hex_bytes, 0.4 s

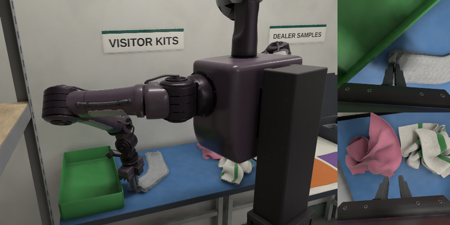R 209 497 1210, 0 100 0, 29 0 -96, 22. L -151 608 943, 8 99 14, 45 -16 88, 4. Base. Camera 628, -1 30 95, 100 3 0

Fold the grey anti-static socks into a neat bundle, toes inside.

800800800800800800CC28017FC7D5800800800FFF800800800
